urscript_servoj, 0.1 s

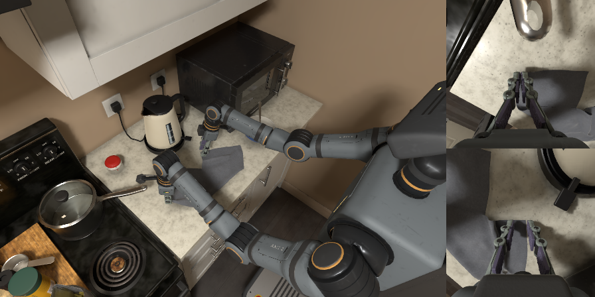R joints 53 -14 42 1 -86 -44, 675 -40 941, 14 19 -97, 81 -59 0, 26. L joints 37 -1 77 -5 -109 41, 601 224 956, 7 6 -100, 67 -74 0, 2. Torso joints 785. Camera 181 463 1816, 38 -50 -78, -76 -65 4
servoj([0.9324, -0.2381, 0.7367, 0.0252, -1.5024, -0.7639]) # right
rq_move(193) # right
servoj([0.6401, -0.0187, 1.3356, -0.0820, -1.8992, 0.7123]) # left
rq_move(250) # left
set_torso([0.785])

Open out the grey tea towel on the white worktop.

servoj([0.9364, -0.2383, 0.6932, 0.0256, -1.4599, -0.7604]) # right
servoj([0.6402, -0.0185, 1.3355, -0.0816, -1.8997, 0.7131]) # left
rq_move(255) # left
